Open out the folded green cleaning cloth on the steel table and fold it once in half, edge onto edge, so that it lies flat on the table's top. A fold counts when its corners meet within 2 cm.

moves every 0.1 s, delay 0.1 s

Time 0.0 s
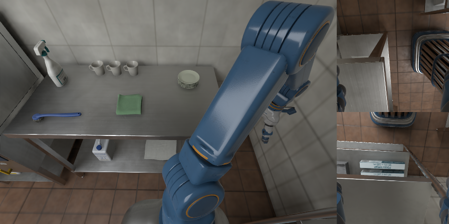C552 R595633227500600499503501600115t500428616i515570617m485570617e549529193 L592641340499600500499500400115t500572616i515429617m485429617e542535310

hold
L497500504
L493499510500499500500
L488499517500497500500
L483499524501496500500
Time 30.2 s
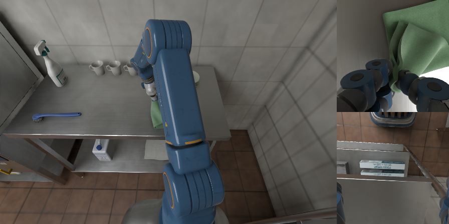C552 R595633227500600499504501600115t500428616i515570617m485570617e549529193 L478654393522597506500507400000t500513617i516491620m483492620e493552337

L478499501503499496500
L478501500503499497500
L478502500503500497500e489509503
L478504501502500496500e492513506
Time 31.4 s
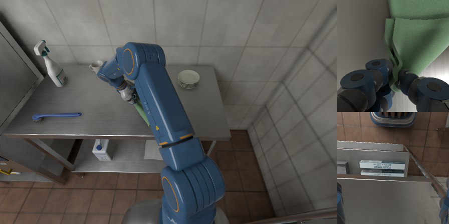C552 R595633227500600499504501600115t500428616i515570617m485570617e549529193 L449662395536592518503518402000t500513617i516490620m483492620e477570342

L480513500502499498500e488523503
L482513501502499498500
L484514502502500498500
L485514501502500499500
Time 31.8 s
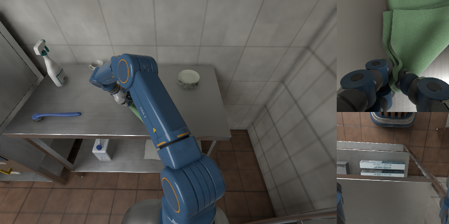C552 R595633227500600499503501600115t500428616i515570617m485570617e549529193 L440668396539590521504521402000t500512617i516490620m483492620e471579342

L487513501502500499500
L490510501
L494507500501499499500
hold
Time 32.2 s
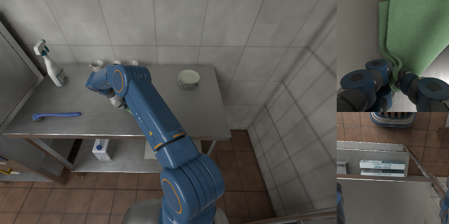C552 R595633227500600499504501600115t500428616i515570617m485570617e549529193 L437672396540589522504523403000t500512617i516490620m483492620e467585341

hold
hold
L500499499501503501500
L501498499502505502500
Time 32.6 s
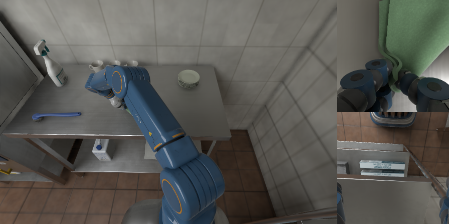C552 R595633227500600499504501600115t500428616i515570617m485570617e549529193 L437672396540589523503524403000t500512617i516490620m483492620e467585341

L501496498502508503500
L501495498503511504500
L501494498504512505500e508494504
L501494498504514506500
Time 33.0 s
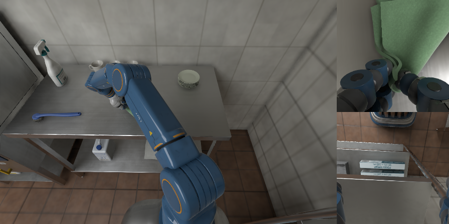C552 R595633227501600499503501600115t500428616i515570617m485570617e549529193 L437670395538590521487528405000t500512617i516490620m483492620e469583342

L501495498504515506500m502504498
L500495498504515506500
L501495498504515506500
L501496498504515506500
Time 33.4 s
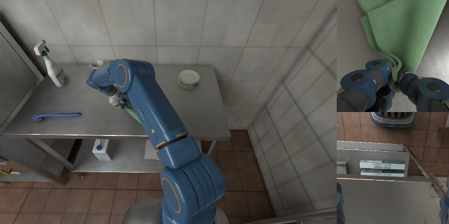C552 R595633227500600499504501600115t500428616i515570617m485570617e549529193 L438668394534592518463531413000t500512616i516490620m483492619e471580343

L501496498505514505500e506494502
L500496498505514505500
L500497498504515506500
L500498497504515506500
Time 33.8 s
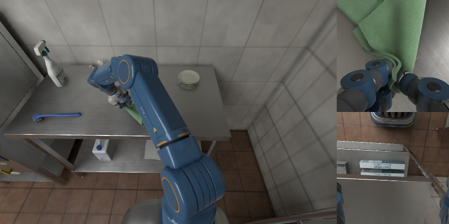C552 R595633227500600499504501600115t500428616i515570617m485570617e549529193 L438667393530594518441533426000t500512616i516490620m482493619e474577343

L500498497504515506500
L500498498504515506500
L501498498505514506500
L500499498504514505500
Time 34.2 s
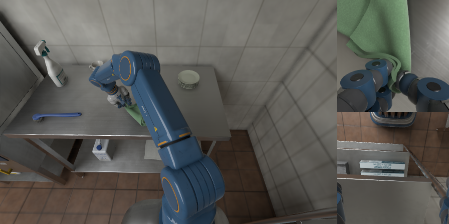C552 R595633227500600499504501600115t500428616i515570617m485570617e549529193 L438666392526595518423531444000t500512616i515490620m482493619e475573342

L500500498503515505500
L499500498502516505500
L499501498501516505500
L499501498501516504500
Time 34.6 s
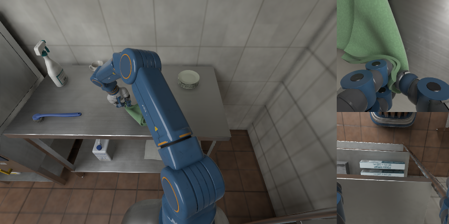C552 R595633227500600499504501600115t500428616i515570617m485570617e549529193 L438666391523596515410527465000t500512616i515490620m482493619e476573342

L499501498501515504500
L497502498501515505500
L497502498502516505500
L496502498502516505500
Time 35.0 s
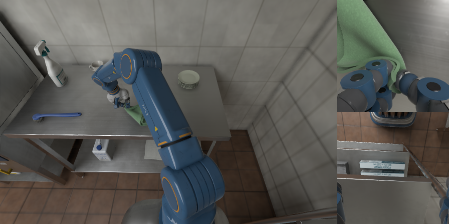C552 R595633227500600499504501600115t500428616i515570617m485570617e549529193 L437667390519597512403521489000t500512616i515490620m481493619e476572342

L496503498501515505500
L497504498501515504500
L497504498501516504500
L496504498501516505500
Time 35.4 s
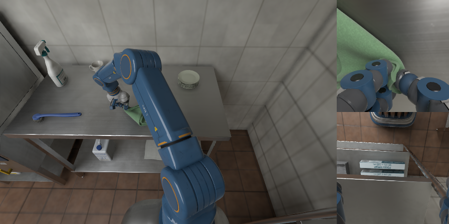C552 R595633227500600499504501600115t500428616i515570617m485570617e549529193 L435669389515598510402514513000t500512616i515490620m481493619e476573342

L496505499501516505500
L496506499501516505500
L495506498501515505500
L495507497501515504500e491499495
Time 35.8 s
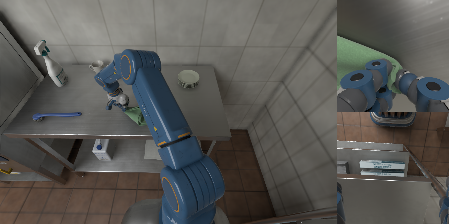C552 R595633227500600499504501600115t500428616i515570617m485570617e549529193 L434671388510599508407506537000t500512616i515490620m481494619e476573342

L495507498501516504500e481496488
L494507498501515505500e479496486
L495506500501512505500
L498503501500507503500
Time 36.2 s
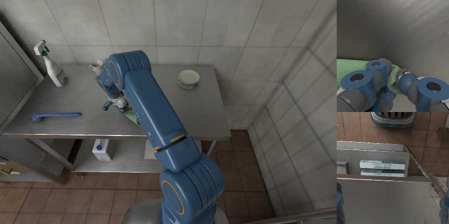C552 R595633227500600499504501600115t500428616i515570617m485570617e549529193 L431674388505600508417499556000t500511616i515490620m481494619e469572339

hold
hold
hold
hold
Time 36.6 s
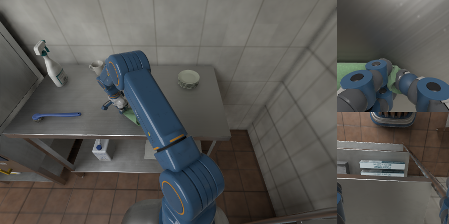C552 R595633227500600499504501600115t500428616i515570617m485570617e549529193 L431674388504600508418499558000t500511616i515490620m481494619e469572339

Lt500501499i500499500m504496502
Lt500513500i500487500m504484502
Lt500522501i500479498m504476500
Lt500519500i500479498m503476499
Lt500514499i500483499m502477497
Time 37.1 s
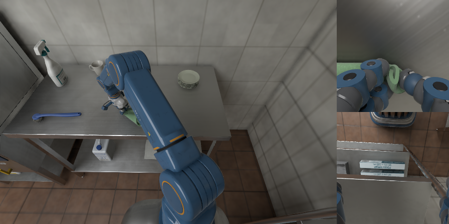C552 R595633227500600499504501600115t500428616i515570617m485570617e549529193 L431674388504600508418499558019t500524617i515481619m484484619e469572339

Lt500506499i500491498m502480495
Li500496499m502485496
Lm501489497
hold
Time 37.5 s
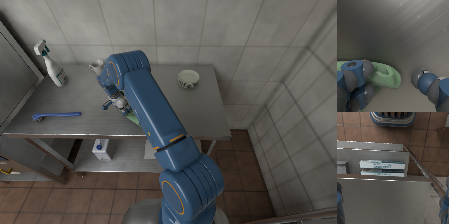C552 R595633227500600499504501600115t500428616i515570617m485570617e549529193 L431674388504600508418499558044t500533616i515469618m486464614e469572339

Lm500496500
Lm500499502
Lm500502502
L500496500m500504503
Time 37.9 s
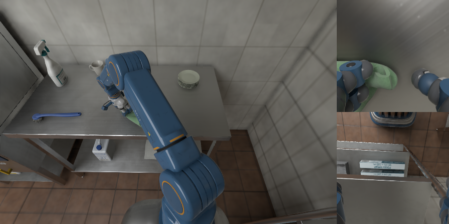C552 R595633227500600499504501600115t500428616i515570617m485570617e549529193 L431674388504600508418499558046t500533616i515469618m486460615e469572339

L501492501m499505502
L500488501m499506502
L500486500500499500500m499505501
L501484499500494500500m500504501
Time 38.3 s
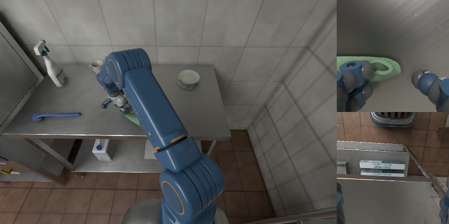C552 R595633227500600499504501600115t500428616i515570617m485570617e549529193 L431670388504600508418499557043t500533616i515469618m485466617e470569338

L502484499499488499500m500503500
L504485499499485499500
L505486498499485500500
L506487496498485500500
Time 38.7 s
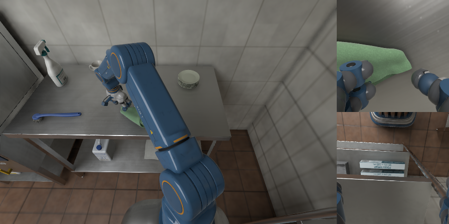C552 R595633227500600499504501600115t500428616i515570617m485570617e549529193 L433662387503600507407500536042t500533616i515469618m485468617e473564337

L506488496498485500500
L505490496499485500500
L504491497499485500500
L505491497498485500500e511494502
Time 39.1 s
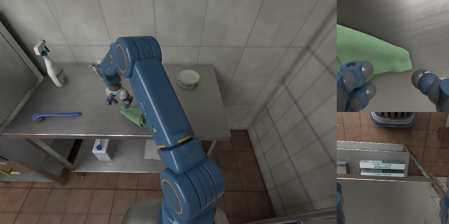C552 R595633227500600499504501600115t500428616i515570617m485570617e549529193 L436658386502600506401501517042t500533616i515469618m485468617e478560337

L505491497498485500500
L505492496499485500500e512496503
L504493496499485500500
L505493497498485500500
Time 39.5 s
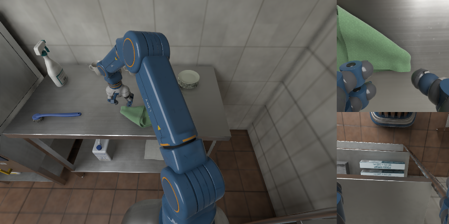C552 R595633227500600499504501600115t500428616i515570617m485570617e549529193 L438655384500600504400501493042t500533616i515469618m485468617e483558338

L505494497498485500500
L505496497499486500500
L504497497499488500500
L503498497499492500500e506500502
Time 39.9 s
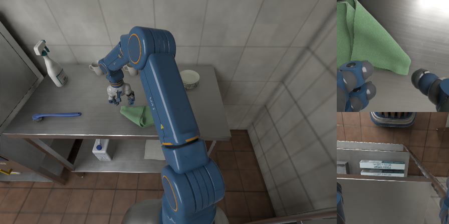C552 R595633227500600499504501600115t500428616i515570617m485570617e549529193 L440653383499600502404500472042t500533616i515469618m485468617e486556338

L502499498499494499500
hold
hold
hold
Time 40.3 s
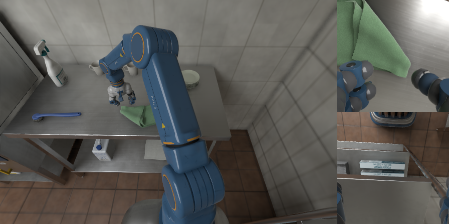C552 R595633227500600499503501600115t500428616i515570617m485570617e549529193 L440652383500600501406501467042t500533616i515469618m485468617e487556338

L502501501500501501500t500501500i500499500m500499500
L504502502500503501500
L507504503500505501500
L510505504500506502500i500499500
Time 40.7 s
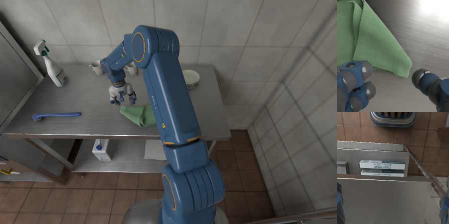C552 R595633227500600499504501600115t500428616i515570617m485570617e549529193 L442653383499600501404499471044t500534616i515468618m485468617e488556338

L512507505500507502500
L513509506500508502500
L514511506499509503500
L513511505499508503500
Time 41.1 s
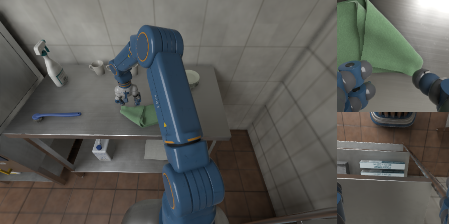C552 R595633227500600499504501600115t500428616i515570617m485570617e549529193 L448657386495600501402496483044t500534616i515467618m485467617e491557340

L512511505500508502500
L511512505500508502500
L510513504500507502500
L509513504500505501500
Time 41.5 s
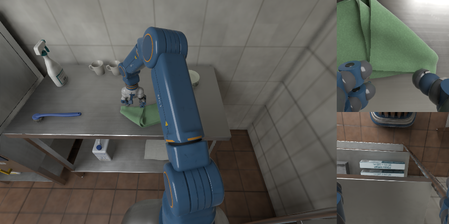C552 R595633227500600499504501600115t500428616i515570617m485570617e549529193 L453663388492600501400492494044t500534616i515467618m485467617e494559342

L510513504500504501500
L510514504500504501500
L507515502500503501500
L503515502500502501500
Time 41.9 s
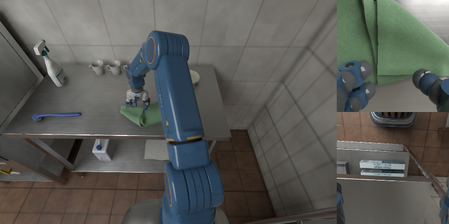C552 R595633227500600499504501600115t500428616i515570617m485570617e549529193 L457669389491600502400491500044t500534616i515467618m485467617e495562344

L502515500
L501513500
L501510500
L500507500
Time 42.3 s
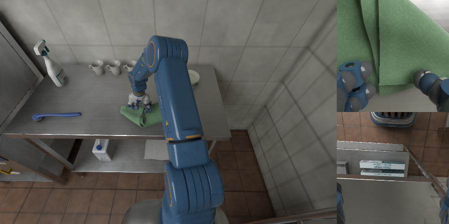C552 R595633227500600499504501600115t500428616i515570617m485570617e549529193 L457675389490600501400490501044t500534616i515467618m485467617e495566346

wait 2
L500500500
hold
Lt500497500i500503500m500503500
Lt500492500i500509500m500509500
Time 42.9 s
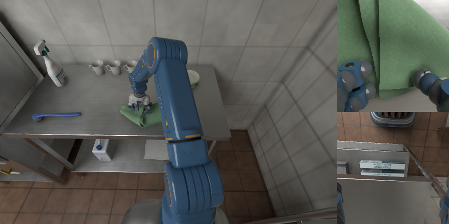C552 R595633227500600499504501600115t500428616i515570617m485570617e549529193 L457676389490600502400490501044t500534616i515468618m485468617e494567346

L499501500t500493500i500506500m500506500
Lt500497499i500503499m500503499
Lt500494498i500506498m500505498
Lt500494498m500505498
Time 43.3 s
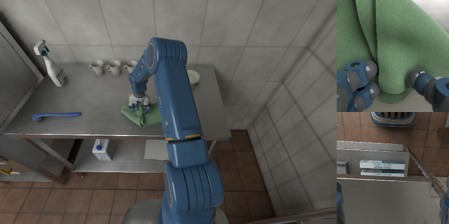C552 R595633227500600499504501600115t500428616i515570617m485570617e549529193 L457676389490600502400490501032t500528615i515474617m485473617e494567346

hold
hold
Li500502500m500502500
Lt500498500m500502500
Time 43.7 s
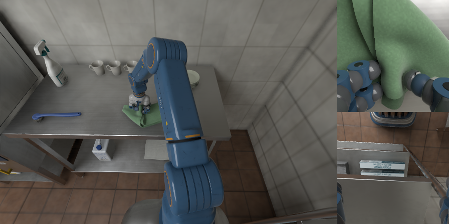C552 R595633227500600499504501600115t500428616i515570617m485570617e549529193 L457676389490600502400490501023t500523614i515478616m485477616e494567346

Li500502500
Lm500502500
Lt500498500i500502500
Lt500498499i500502499m500502500
hold
Lt500498499i500502499
hold
Lm500501500
Li500501500
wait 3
Li500501500m500501500
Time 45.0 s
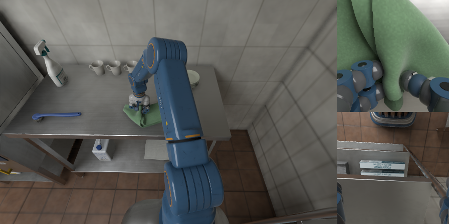C552 R595633227500600499504501600115t500428616i515570617m485570617e549529193 L457676389490600502400490501016t500520614i515482616m485481616e494567346

hold
Lt500499500
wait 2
L500494499500500499500t500499500i500501500m500501499
L500488498500499498500
L499486497500497498500t500499500
L498486497500496498500t500499500m500501500
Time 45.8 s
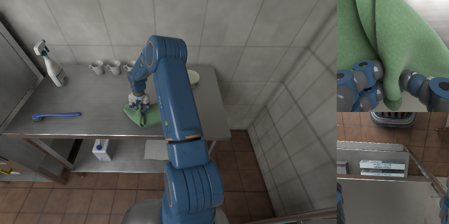C552 R595633227500600499504501600115t500428616i515570617m485570617e549529193 L457672389492600502400492499015t500519614i515482616m485482615e494564344

L497487497500495497500
L496487497500493496500t500499500i500501500
L495488496500492495500m500501500
L495489496500492496500t500499500
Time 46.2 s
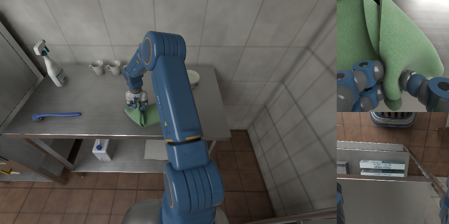C552 R595633227500600499504501600115t500428616i515570617m485570617e549529193 L455667387498600501401498489013t500518614i515483616m485482616e492561342

L498493498500495498500i500501500m500501500
L499497500t500499500
Li500501500m500501500
Lt500499500
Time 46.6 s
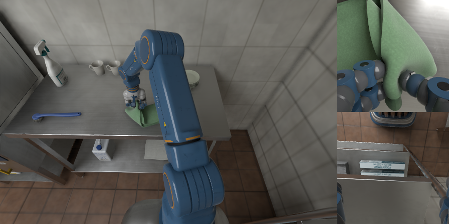C552 R595633227500600499504501600115t500428616i515570617m485570617e549529193 L455665387500600501401500484012t500518614i515483616m485483616e491560341

L500500499i500502500m500501500
L499497499500498499500t500498500
L499494498501496499500i500502499m500502499
L497490496502494498500t500498499
L495488494502492497500i500502499
